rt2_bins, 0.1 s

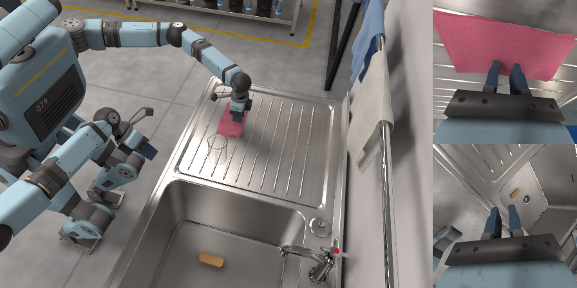R 557 -119 1035, 60 11 -79, 74 -45 50, 17. L 764 242 920, 0 0 -100, 0 100 0, 23. Camera 944 -663 1831, -19 62 -76, 96 29 0

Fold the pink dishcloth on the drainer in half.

0 128 128 128 128 128 128 209 129 129 129 128 128 128 83
